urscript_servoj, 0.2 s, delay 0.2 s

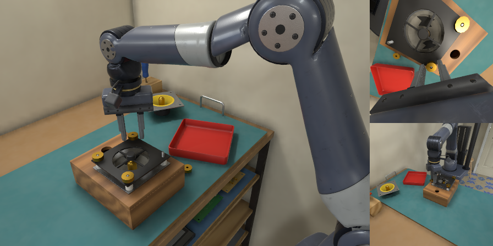R joints -15 38 61 0 81 48, 569 133 125, -1 0 -100, 55 84 -1, 32. Torso joints 430. Camera 67 421 511, 62 -58 -53, -68 -73 0
servoj([-0.2539, 0.6595, 1.0674, -0.0005, 1.4210, 0.8357])
rq_move(181)
set_torso([0.430])

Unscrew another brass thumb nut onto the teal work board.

servoj([-0.2521, 0.6591, 1.0696, 0.0031, 1.4168, 1.6839])
